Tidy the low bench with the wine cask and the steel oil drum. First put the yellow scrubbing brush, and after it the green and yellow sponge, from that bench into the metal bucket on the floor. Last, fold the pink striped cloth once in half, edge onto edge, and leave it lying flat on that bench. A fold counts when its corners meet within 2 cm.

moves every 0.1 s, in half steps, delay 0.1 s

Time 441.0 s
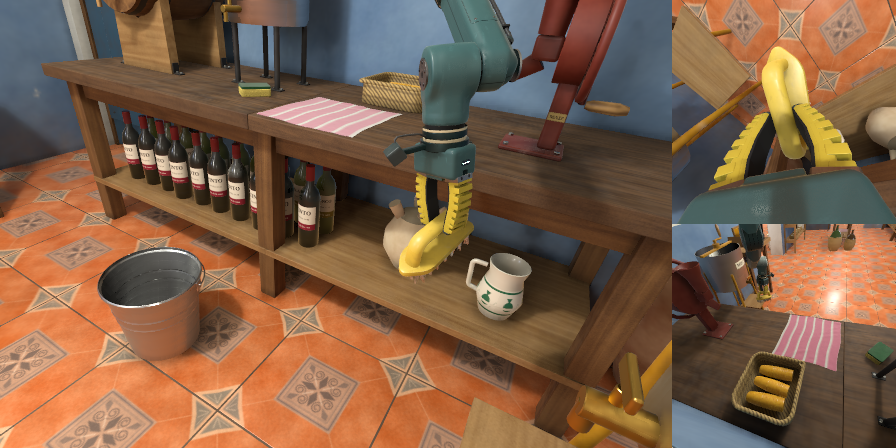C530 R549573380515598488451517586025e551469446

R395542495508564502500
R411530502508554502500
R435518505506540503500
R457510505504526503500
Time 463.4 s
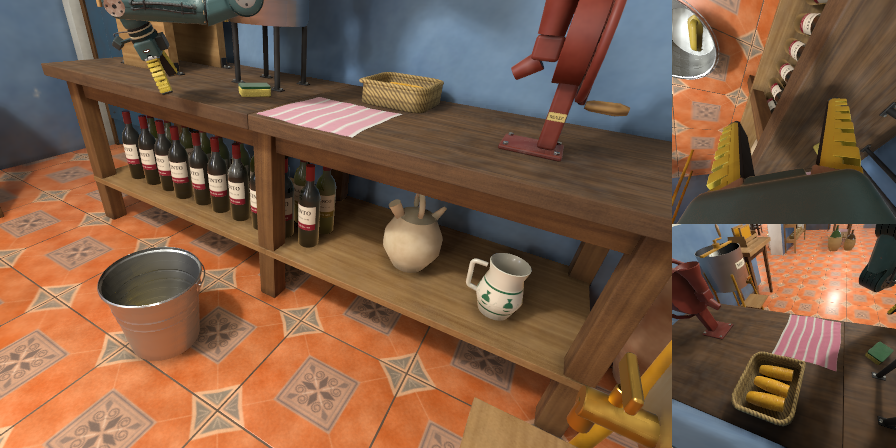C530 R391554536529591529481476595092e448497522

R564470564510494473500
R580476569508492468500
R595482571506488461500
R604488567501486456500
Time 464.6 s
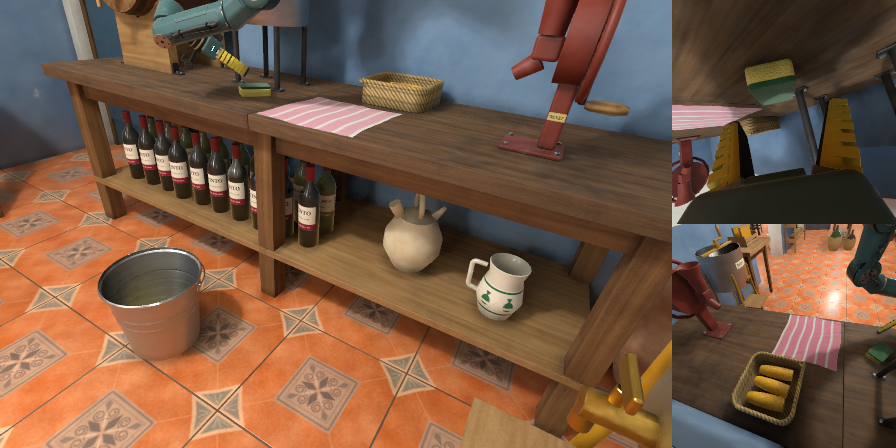C530 R434547565571558540451500587092e459493515

R504506500500502500500
R512514500500504500500
R520524503500506500500
R526530504499508502500
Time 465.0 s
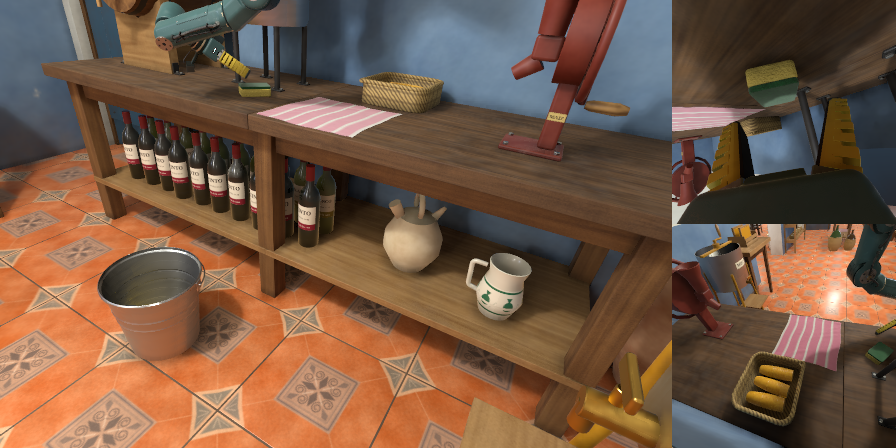C530 R435549565572558538453500588092e459493515

R531534507499506502500
R531538510500504500500
R526534511
R520526510
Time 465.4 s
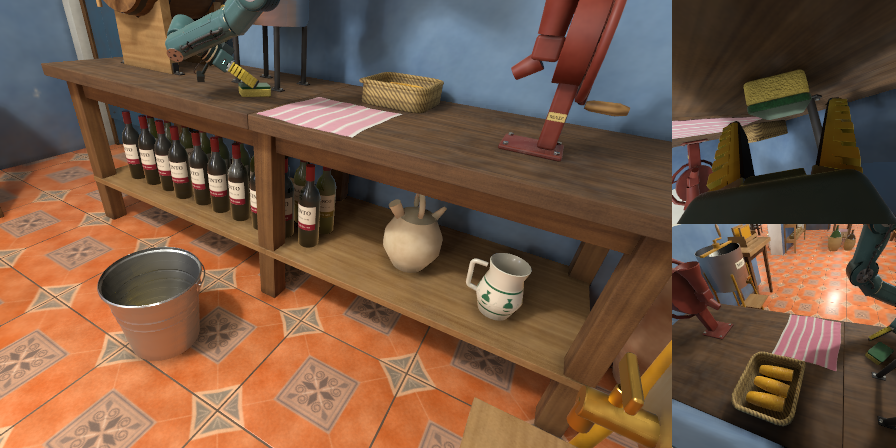C530 R442557566573558535457500590092e458493513

R515518507
R510512504
R503506502
hold
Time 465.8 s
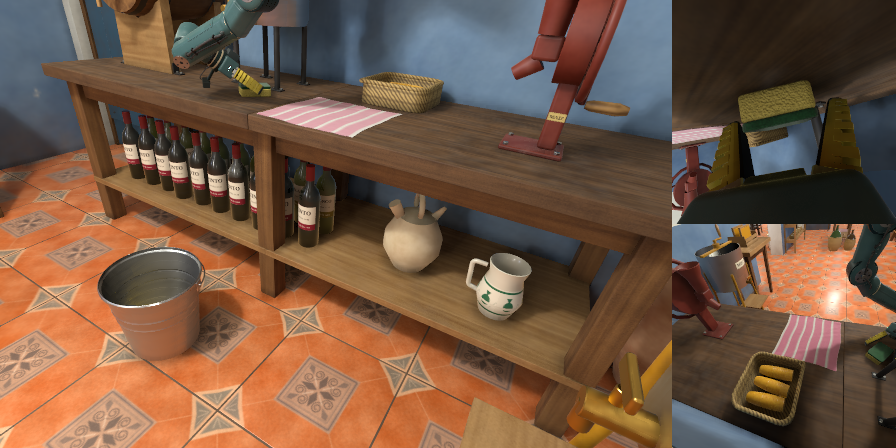C530 R445560568573559535457500590092e458494511

hold
R500500500500500500460
R500500500500500500460
R500500500500500500460
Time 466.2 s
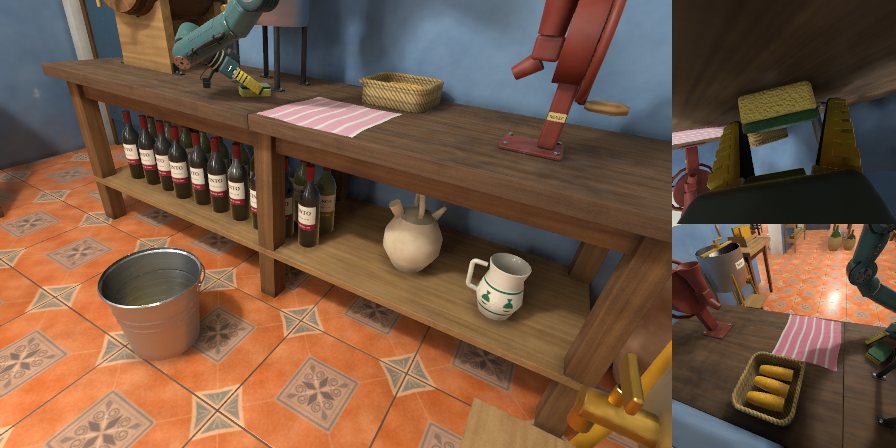C530 R445561568573559535457500590091e458494511

R500500500500500500461
hold
hold
hold
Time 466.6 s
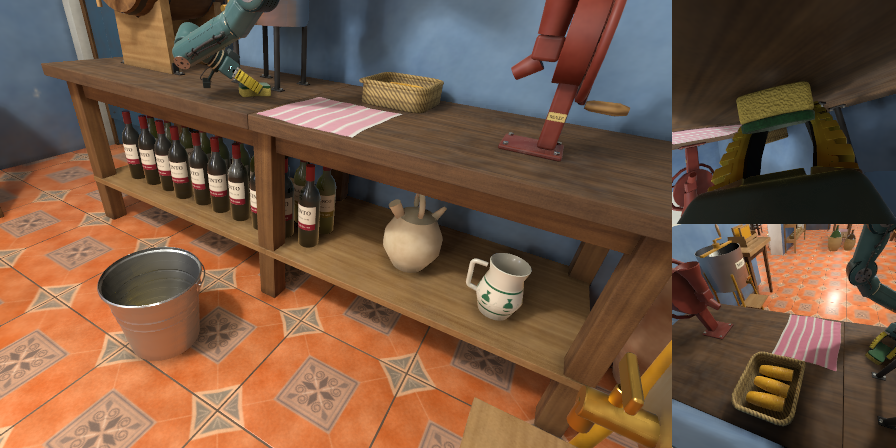C530 R445560568573558535457500590046e458494511

hold
hold
R500500500500500500496
hold
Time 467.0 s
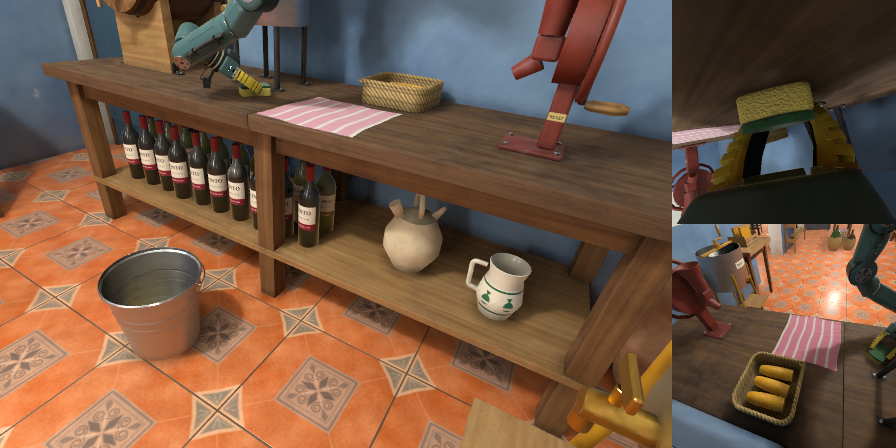C530 R445560568573559535457500590045e458494511

hold
hold
hold
hold
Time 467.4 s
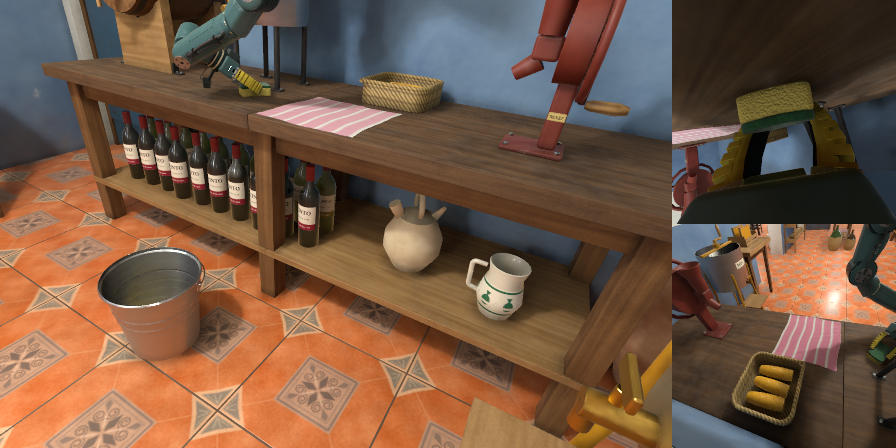C530 R445560568573558535457500590044e458494511

R495494497
R490482494
R475468487
R462458481497498501500
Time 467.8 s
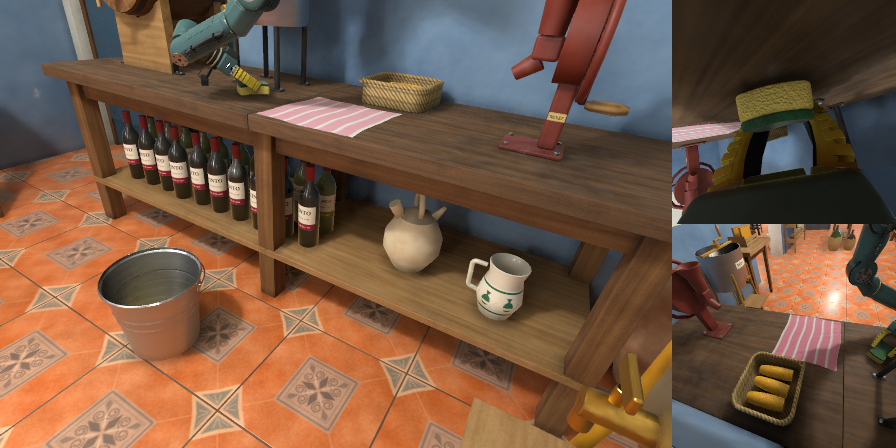C530 R443558567573559535457500590044e458493512

R453458480494492501500
R453464480492488502500
R453470480490486501500
R443470474482476498500
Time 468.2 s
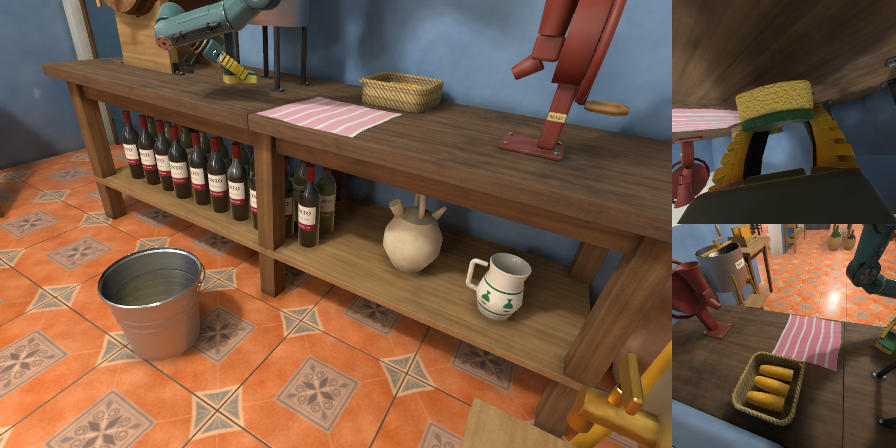C530 R434550563570561537451502587044e459493515

R422466466471456498500
R411468454461440499500
R409478446453430496500
R413488439450424493500
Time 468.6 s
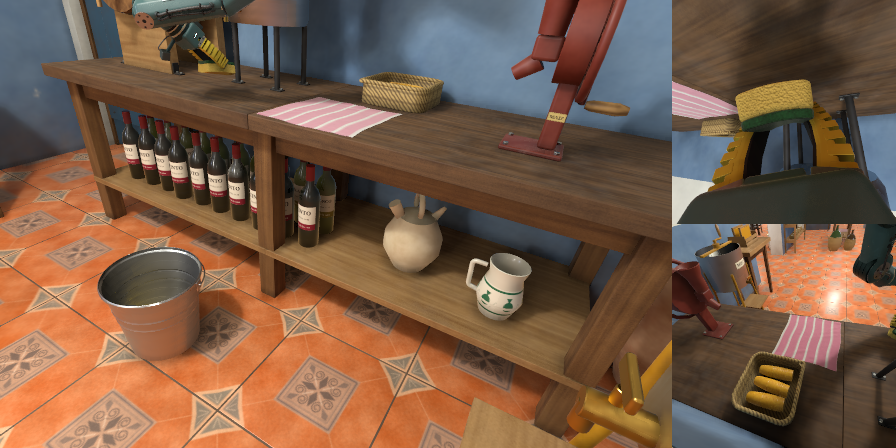C530 R416543554555570545423521561044e457487521

R419500433453420489500
R423514426454420487500
R425532420455420489500
R428548415457420490500
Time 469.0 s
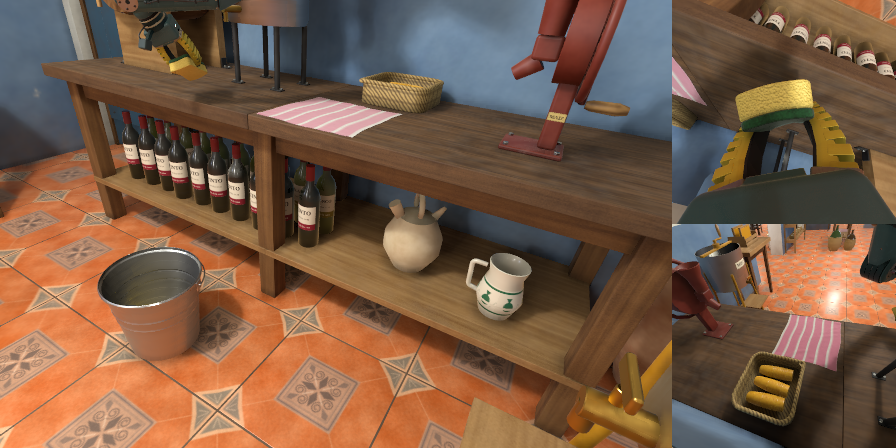C530 R401543542536581546408538506044e453486525

R434560409461420490500
R440572408466422490500
R446580405468426492500
R453586405469432493500
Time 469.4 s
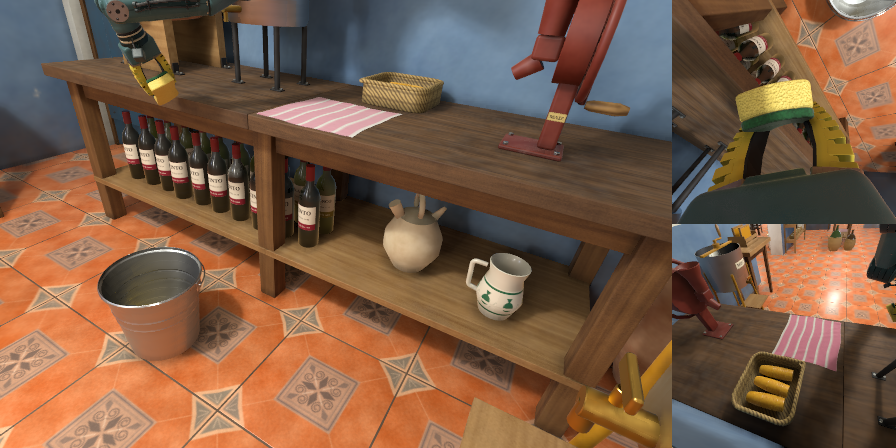C530 R385558520517591537431538439044e445488524

R461590405473434495500
R468594404474436496500
R477596405474440496500
R487596404476442497500
